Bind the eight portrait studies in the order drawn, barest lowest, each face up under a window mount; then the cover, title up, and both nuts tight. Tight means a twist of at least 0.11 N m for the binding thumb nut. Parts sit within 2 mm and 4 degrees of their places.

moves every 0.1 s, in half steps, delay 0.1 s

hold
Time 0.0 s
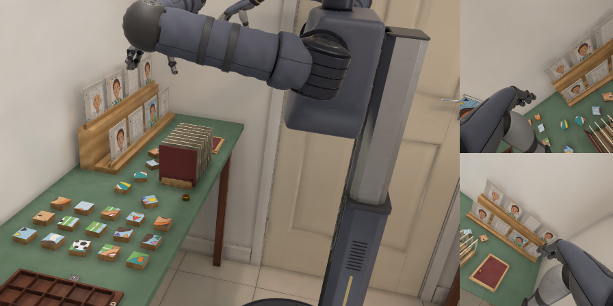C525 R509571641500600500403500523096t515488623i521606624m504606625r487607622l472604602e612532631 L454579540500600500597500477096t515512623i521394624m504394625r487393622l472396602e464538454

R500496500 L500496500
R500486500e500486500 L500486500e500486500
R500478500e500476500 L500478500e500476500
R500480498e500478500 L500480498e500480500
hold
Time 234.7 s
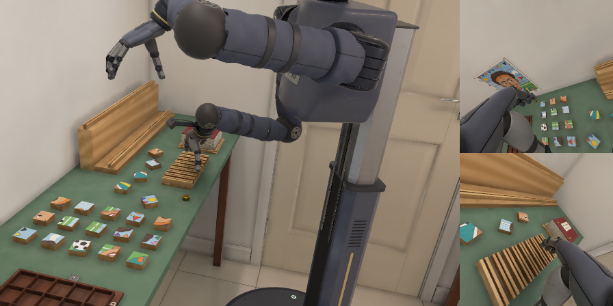C525 R482659554500600502469499595096t515473614i521620615m504621616r487621612l472617593e557630570 L448576507500600500599500515096t515512623i521394624m504394625r487393622l472396602e490534431

R499516402498482500500e471502479
R499516404498482500500e459502488
R498516418498484500500e458500490
R499512436498488500500e464500490
R500506464498492500500e480500495
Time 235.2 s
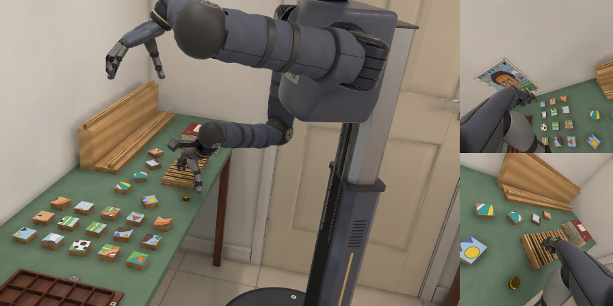C525 R482663531500600501455499589096t515473614i521620615m504621616r487621612l472617593e548630566 L448576507500600500599500515096t515512623i521394624m504394625r487393622l472396602e490534431

R501502488e494500500
R500500500498500500500
hold
hold
hold
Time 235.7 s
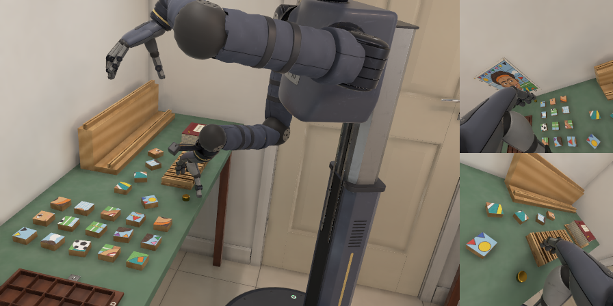C525 R482664529500600500454500589096t515473614i521620615m504621616r487621612l472617593e547630566 L448576507500600500599500515096t515512623i521394624m504394625r487393622l472396602e490534431

Rt500501500m500499500
Rt500503503i498497503m500483503r500491504l500499500
Rt501508505i496491506m500446494r500457504l501480512
Rt500512507i495487507m502432473r501427480l504444509
Rt500511506i496489506m503447460r502434455l506429480
Rr500466455l505447453
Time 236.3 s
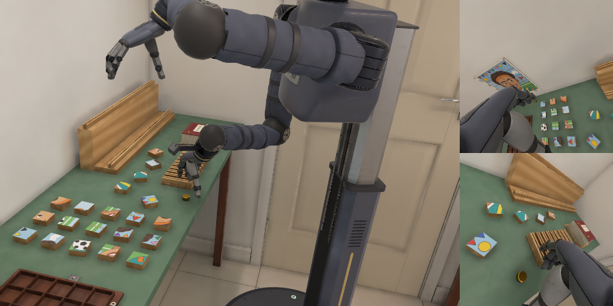C525 R482664529500600500454500589080t515484622i516608622m505551592r489549594l477558602e547630566 L448576507500600500599500515096t515512623i521394624m504394625r487393622l472396602e490534431

Rr501491473l502480460
Rm500498493r501499493l500499483
Rm500499495r501500498l501500498
Rr500500498l501500498
Rr500500498
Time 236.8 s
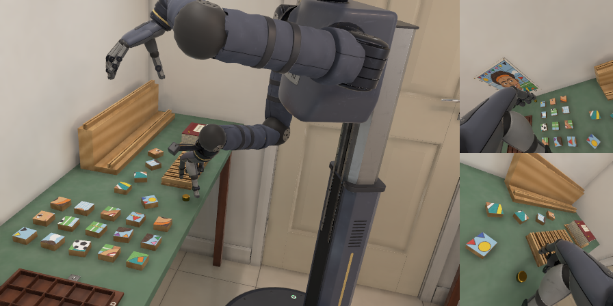C525 R482664529500600500454500589072t515487623i515606624m506544575r490540567l479538562e547630566 L448576507500600500599500515096t515512623i521394624m504394625r487393622l472396602e490534431

Rr500500498
Rl500500499
hold
Rt500508502i500492502l500501499
R498506498t500517502i500482502
R494512496
R492516494t500511500i500489500e490500500
R492518494t500509500i500489500e486500503
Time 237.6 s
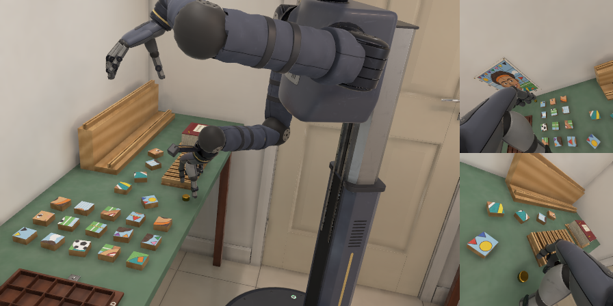C525 R481665529500600500454500589048t515503625i515589626m506544575r490540566l479539560e546630565 L449576507500600500599500515096t515512623i521394624m504394625r487393622l472396602e490534431

R494522498t500510500i500489500e492500504
R498522498t500510500i500490500e498500502
R500522500t500509500
R500520500t500500499i500497499m500500499
R500512500t500504499i500492499m500500497r500500498l500500498
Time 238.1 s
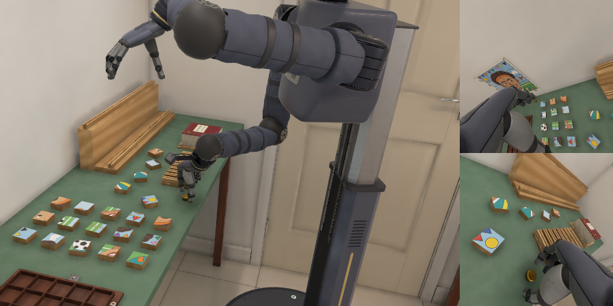C525 R480671528500600500454500589028t515517625i515575626m506544575r490540566l479539560e545630566 L449576507500600500599500515096t515512623i521394624m504394625r487393622l472396602e490534431

Rt500499500i499500500m500499500r500499500l501500500
R500500500t500504500i500497500m500499500r500499500l501500500
Rt500502500m500500502r500500501l500500501
Rt500505500i500496500
Rt500505500i500496500
Rt500505500i500496500
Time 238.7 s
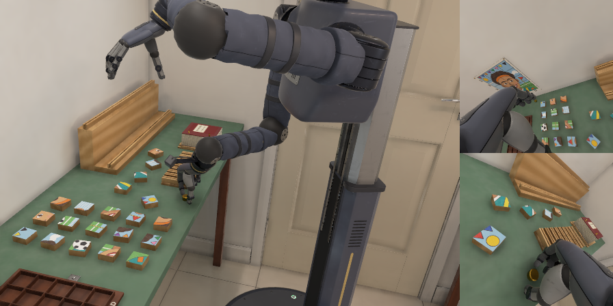C525 R480672528500600500454500589021t515521624i515570625m506543574r490540566l478539560e545630566 L448576507500600500599500515096t515512623i521394624m504394625r487393622l472396602e490534431

Rt500505500i500496500
Rt500504500i500496500
Rt500504500i500496500
Rt500505500i500496500
Rt500505500i500496500
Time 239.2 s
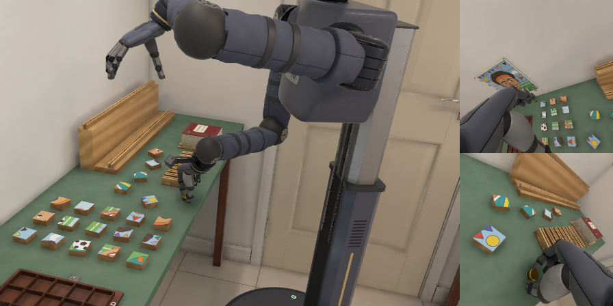C525 R480672528500600500454500589012t515527624i515564625m506543575r490540566l478539560e545630566 L448576507500600500599500515096t515512623i521394624m504394625r487393622l472396602e490534431

Rt500502500i500498500
Rt500504499i500496499m500500499
Rt500508497i501492497m500500497r500500498l501500498
Rt501511496i502489496r500500497
Rm500500497r500500497l501500497
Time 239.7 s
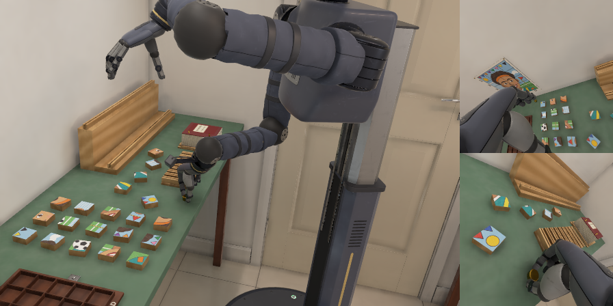C525 R480672528500600500454500589008t515529624i515562625m506544573r490540565l479539559e545630566 L448576507500600500599500515096t515512623i521394624m504394625r487393622l472396602e490534431

Rt501511497m500500497r500500497
Rm500500497r500500497l501500497
Rm500500497r500500497
hold
Rm500500497r500501497l500500498
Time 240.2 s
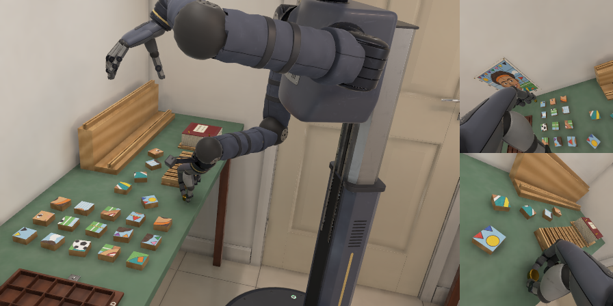C525 R480672528500600500454500589008t515530624i516561625m507544568r490540560l479539555e545630566 L448576507500600500599500515096t515512623i521394624m504394625r487393622l472396602e490534431

R500496500
R500486500m500500497l500500498
R500474504m500500497r499501498l500501498
R503464514
R504462534
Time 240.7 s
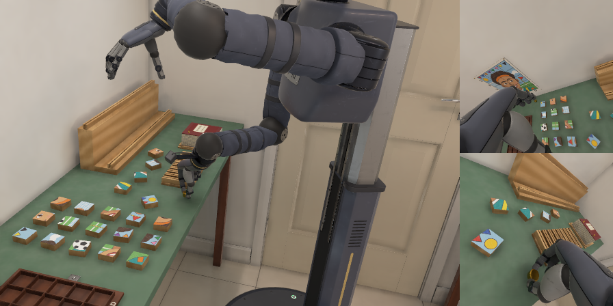C525 R480667529500600500454500589008t515530624i516561625m507544564r490541557l479540552e545630566 L448576507500600500599500515096t515512623i521394624m504394625r487393622l472396602e490534431

R509464557t502511497m500501499r500502499l500501499
R512470575
R514476585
R514478587
R514480589
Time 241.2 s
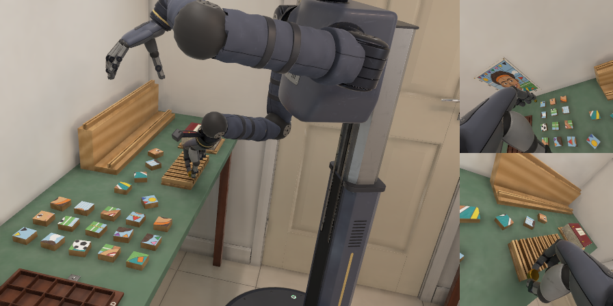C525 R483659549500600500454500589008t515530624i516561625m507545563r490543556l478541551e551630582 L448576507500600500599500515096t515512623i521394624m504394625r487393622l472396602e490534431

R514482589500502500500e543488554
R514482591e563488531
R515484595500500500500e569486521
R515486597e567484517
R515486597e555480529
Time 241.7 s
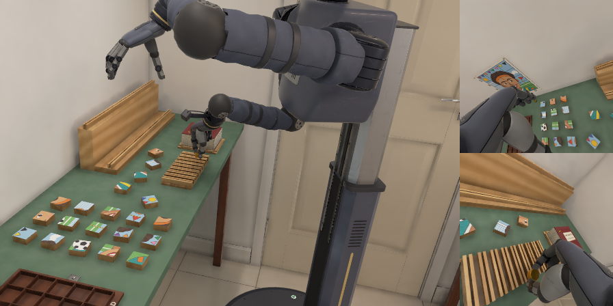C525 R487655575500600499454501589008t515530624i516561625m507545563r490543556l478541551e567626592 L449576507500600500599500515096t515512623i521394624m504394625r487393622l472396602e490534431

R515486597e542474548
R513486597e537468558
R513488595e535464556
R515490595e537462554
R517490597e538460550
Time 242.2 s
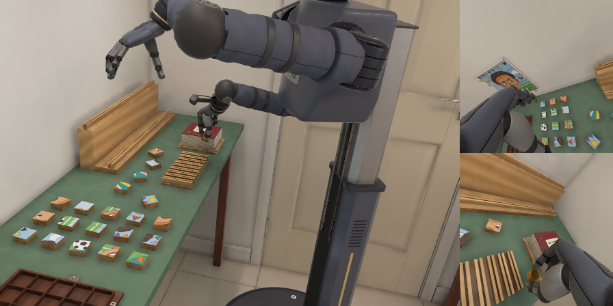C525 R491651601500600499454501589008t515530624i516561625m507545563r490543556l478541551e578617606 L448576507500600500599500515096t515512623i521394624m504394625r487393622l472396602e490534431

R516494589e534462542
R512500575e529466531
R507506554
R505512530
R503512512
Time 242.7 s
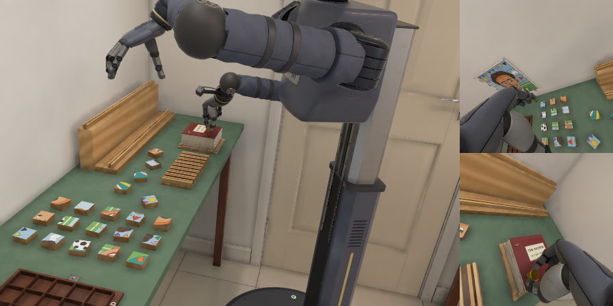C525 R494652619500600499454501589008t515530624i516561625m507545563r490543556l478541551e585610613 L448576507500600500599500515096t515512623i521394624m504394625r487393622l472396602e490534431

hold
R500502500
hold
hold
R500504498
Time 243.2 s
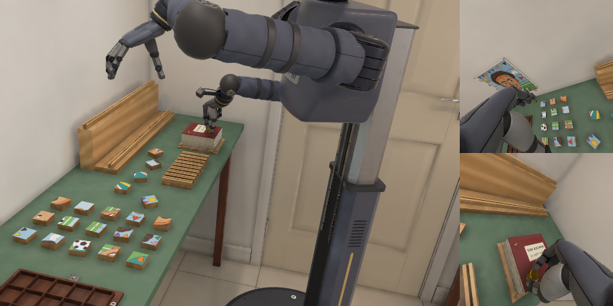C525 R494653619500600500454500589008t515530624i516561625m507545563r490543556l478541551e585610613 L448576507500600500599500515096t515512623i521394624m504394625r487393622l472396602e490534431

R498510496
R498512496502500500500
R498510498
R500508500t503511498
R500506500
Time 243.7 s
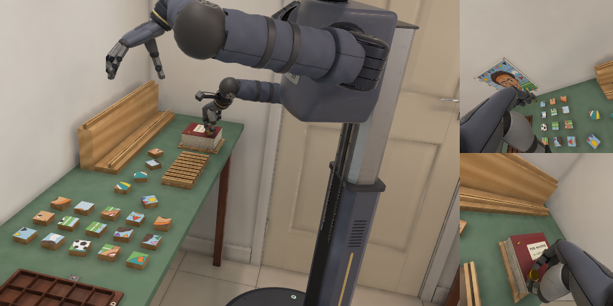C525 R493656619500600500454500589008t516530624i516561625m507545563r490543556l478541551e585610612 L448576507500600500599500515096t515512623i521394624m504394625r487393622l472396602e490534431

R500504500
R500504500
hold
R500504500
hold
hold
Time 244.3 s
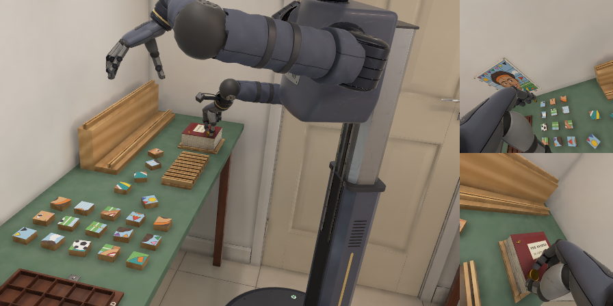C525 R494656619500600500454500589008t516530624i516561625m507545563r490543556l478541551e585610612 L449576507500600500599500515096t515512623i521394624m504394625r487393622l472396602e490534431

R498502500
R498500500
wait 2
Rt501506498i501494498m500500501
Rt500499500i500502500m500500502r500500501l500500501
Rt500495500i500505500r500499502l500499502
Rt497496500i504504500m500500503r500499503
R500500500t491499500i509501500l501499502
Rt487504500i512496500m500500502r500500502l501500502
Rt488507500i511494500m500500502
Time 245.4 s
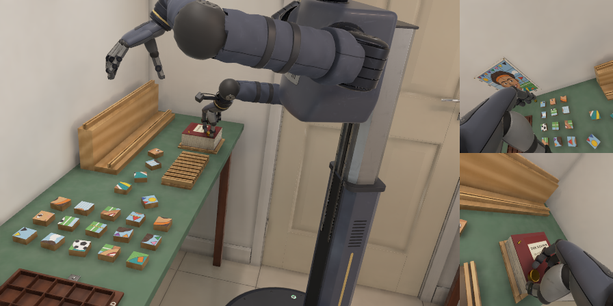C525 R493657619500600500454500589014t510526624i523565625m507545566r490542559l478540553e585610612 L448576507500600500599500515096t515512623i521394624m504394625r487393622l472396602e490534431

Rt494508500i505493500r500500501
Rt501508500i499492499r500500501l500500501
Rt506509499i495491498
Rt508507499i495493498m500500501r500500501
hold
